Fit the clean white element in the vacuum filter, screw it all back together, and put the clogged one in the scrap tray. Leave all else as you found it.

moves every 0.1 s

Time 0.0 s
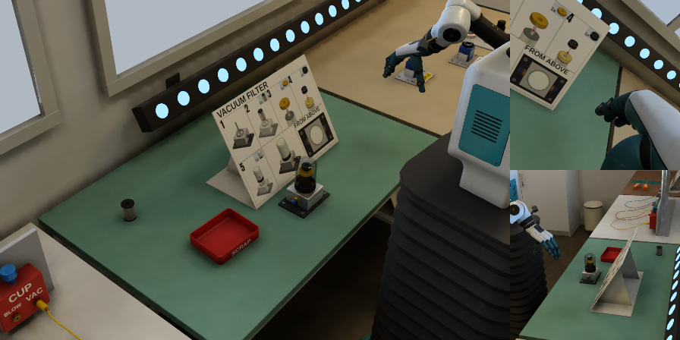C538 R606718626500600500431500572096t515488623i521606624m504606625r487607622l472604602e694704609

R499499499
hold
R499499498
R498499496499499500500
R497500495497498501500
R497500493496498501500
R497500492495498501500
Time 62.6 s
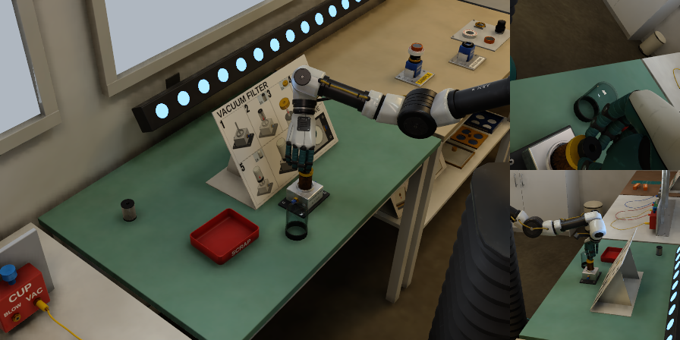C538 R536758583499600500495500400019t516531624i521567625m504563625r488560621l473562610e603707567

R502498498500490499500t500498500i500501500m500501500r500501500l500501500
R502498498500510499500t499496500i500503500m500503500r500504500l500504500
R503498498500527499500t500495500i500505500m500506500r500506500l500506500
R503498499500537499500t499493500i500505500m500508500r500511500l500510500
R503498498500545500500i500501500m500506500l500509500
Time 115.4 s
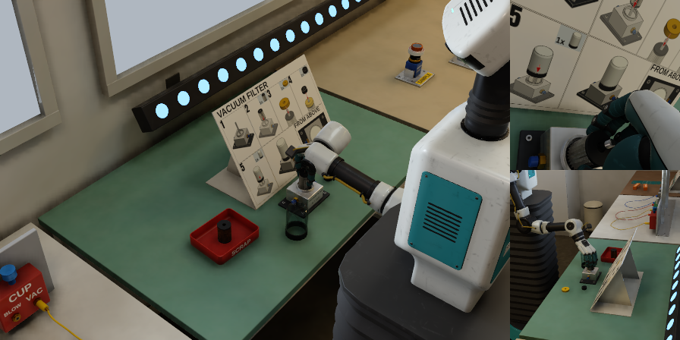C538 R536769581500600500465500594032t514524624i521572626m504570625r487564622l472566610e597728498

hold
Rt500498500
hold
hold
R500496500t500495500i500504500m500504500r500506500l500507500
R500488500t501490500i500509500m500510500r500514500l500516500
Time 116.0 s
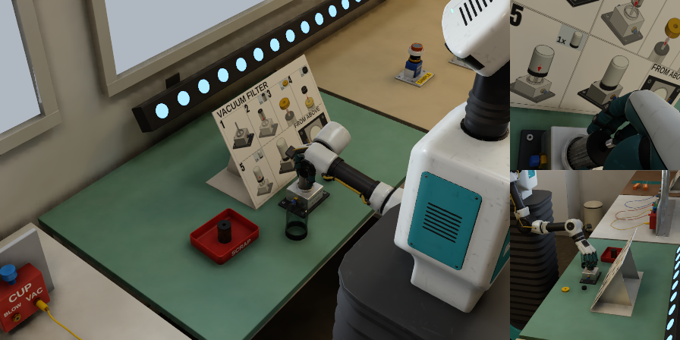C538 R536769581500600500465500594037t514521624i521574626m504573625r487568622l472571610e597728498

R500477499m500509500r500514500
R499465499r500510500l500508499
R502460500t500497500
R513467504
R526481508t500501500i500498499m500498500r500498500l500498500
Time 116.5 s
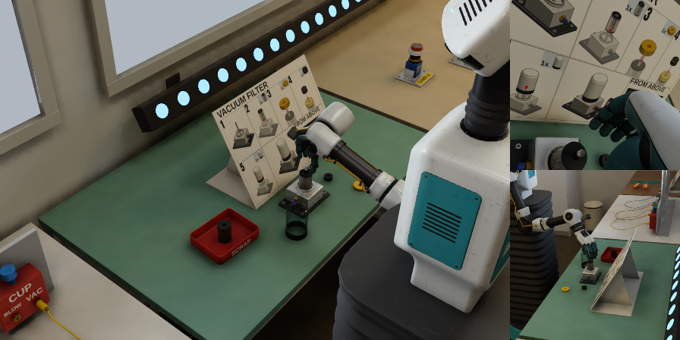C538 R538754582500600500465500594056t515512624i521582626m504582625r487583622l472585609e598727501

R539502512
R548519515
R553528517
R552528517
R549527515
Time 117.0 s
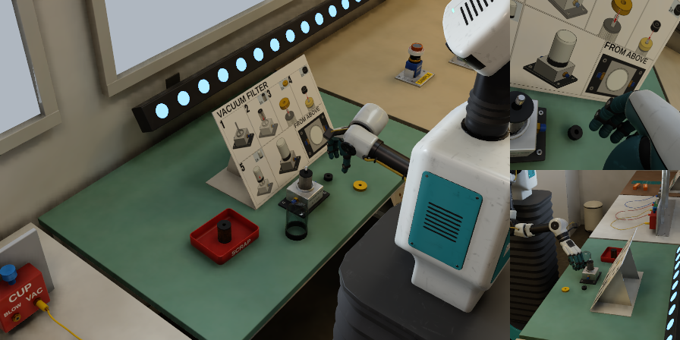C538 R562763590500600500465500594052t515513624i521580625m504580625r487581622l472583609e625724508

R545526514
R534527511
R523528507
R510525502
R502519500
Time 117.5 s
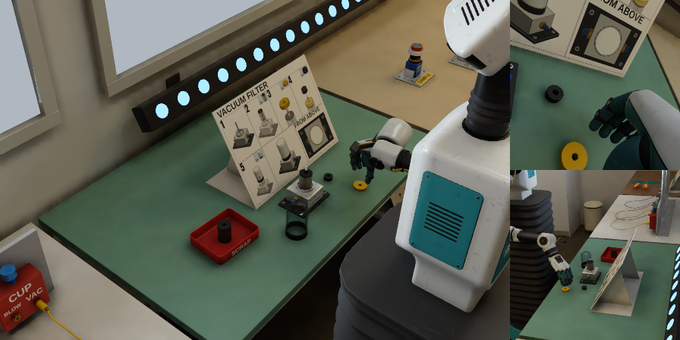C538 R578777595500600500465500594052t515513624i521580625m504580625r487581622l472583609e637720510

R499511499
hold
hold
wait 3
R499499500
hold
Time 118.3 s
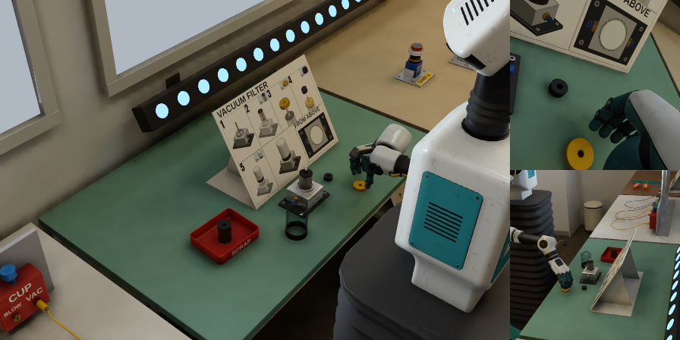C538 R578780595500600500465500594052t515513624i521580625m504580625r487581622l472583609e635721509

hold
R499498500
hold
R499500500
R500506500
R500513500
R500515500
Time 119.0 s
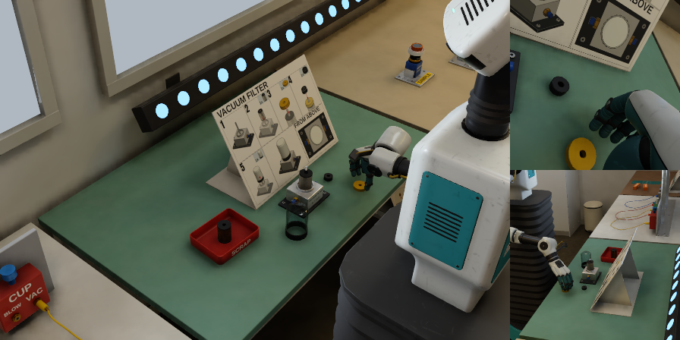C538 R578783596500600500465500594052t515513624i521580625m504580625r487581622l472583609e634722509

R499512499t500506500i500494500m500494500r500494500l500494500
R499506499t500512500i500488500m500488500r500488500l500488500
R500502499500500499500t500508500i500492500m500492500r500492500l500493500
Ri500499500m500499500r500495499l500496500
R500499499t501508498i500498499m500500499r500498499l500498500
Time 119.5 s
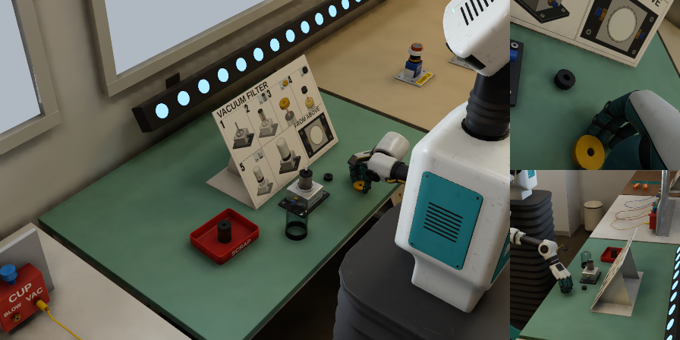C538 R578787596500600500465500594036t515521624i521572625m504572625r487571622l472573609e632723508

Rt501513497i499494499m500499499
Rm500497499
R499497500i499492499m500495499r500498500l501498500
R499488499t501510498i500491499
R497476499l500498500
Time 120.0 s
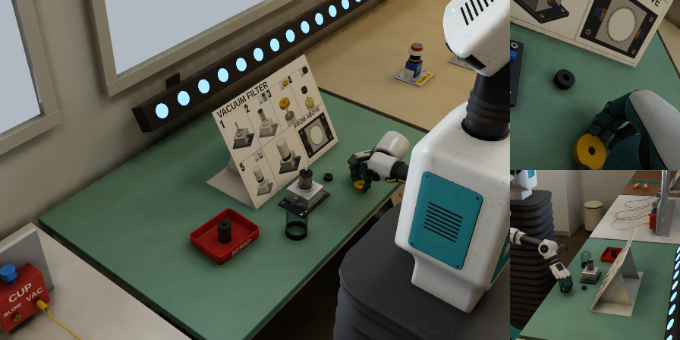C538 R578785596500600500465500594033t515524624i521572625m504572625r487568621l473570609e632723508

R491465497t501511498r500499500
R482460493
R467460488
R455461484
R448462482
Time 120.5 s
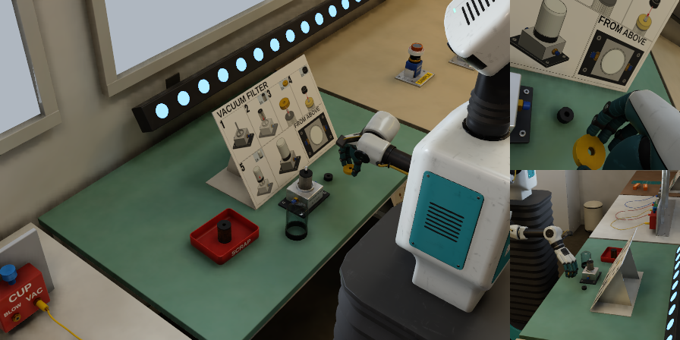C538 R566767592500600500466500594033t515523624i521571625m504572625r487567621l472569609e628724508

R447462481
R448462481
R451465483
R459477485
R468491488t501509498i499494498
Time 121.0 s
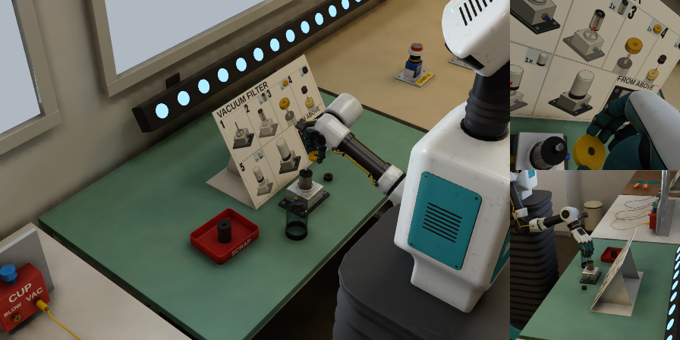C538 R541750583500600500465500594033t515523624i521571625m504572625r487567621l472569609e599727503

R484507493t500507499i499495499m500497500
R495514497
R501512499i500495499
hold
Rt501509499i500494499m500496499r500499500l500499500
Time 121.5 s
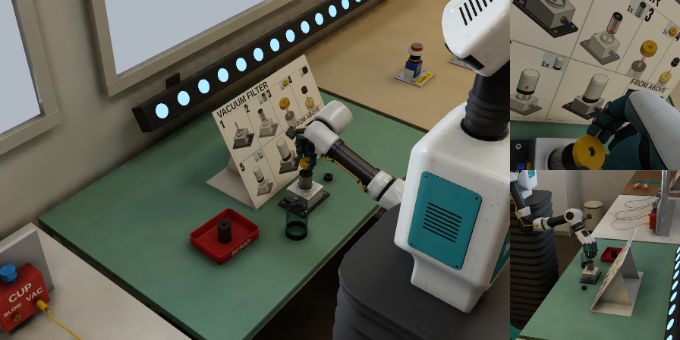C538 R537755582501600500465501594034t514522624i521571625m504571625r487567621l472569609e595727500

hold
hold
hold
R500500499
R500502499
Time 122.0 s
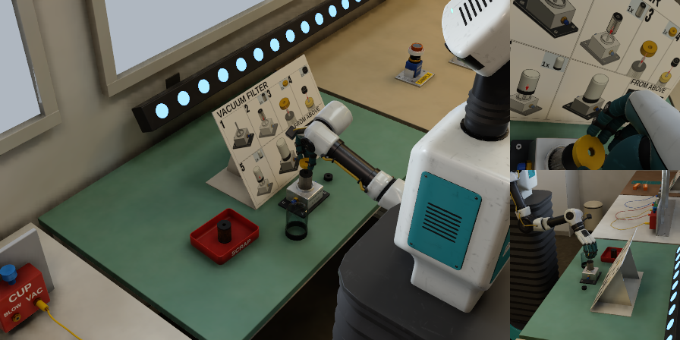C538 R536755582500600500465500594034t515523624i521571625m504571625r487566621l472568609e595727500

R499503499
R499504498
R499504498
R500505498
R500504499
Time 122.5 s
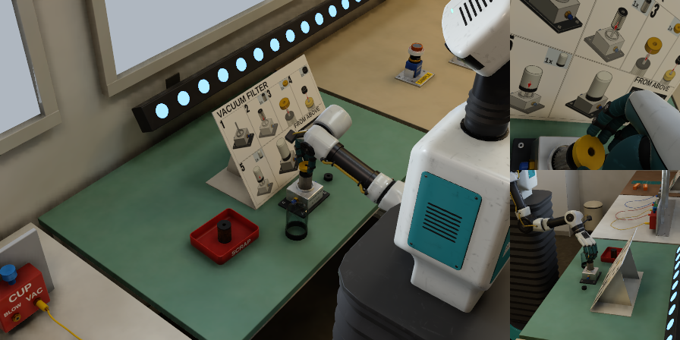C538 R536758582501600500465500594034t515523624i521571625m504571625r487566621l472568609e595727500

R500504499
R499504499
R500505499
R500504499
R500504499
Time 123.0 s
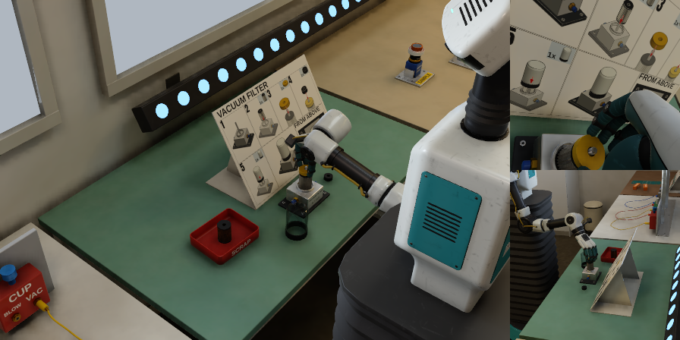C538 R536761582501600500465501594034t515523624i521571625m504571625r487566621l472568609e596727499

hold
hold
R500500498500499500500t500508498i500495499m500497499
Rt500503500i500498500m500499500
R500499499t500499500i500501500m500501500r500501500l500501500
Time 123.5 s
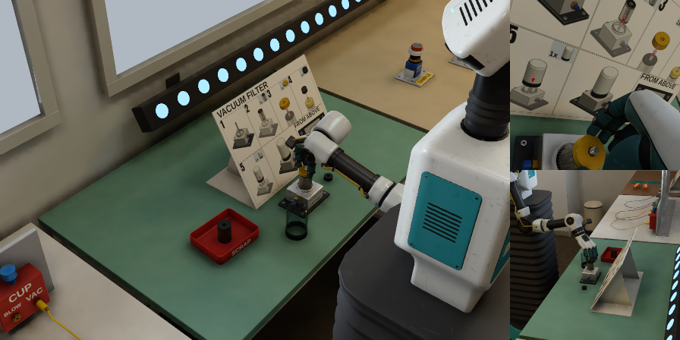C538 R536761582500600500465500594035t514522625i521572625m504572625r487566621l472569609e596727499

Rt500497500i500503500m500503500r500503500l500503500
Rt500497500i500504500m500504500r500504500l500504500
Rm500503500
Rt500498500i500501500m500501500r500506500l500507500
hold
R500497499t501496500i500503500m500504500r500508500l500508500
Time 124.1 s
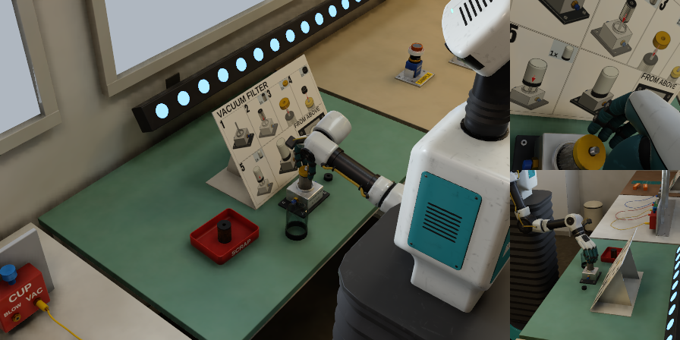C538 R536762582500600500465500594042t514518625i521575625m504575625r487574621l472576609e596727499

R500488499t501495500i500505500m500505500r500507500l501507500
R500477499
R503472504500496500500
R508475510500490500500
R516493517500478500500
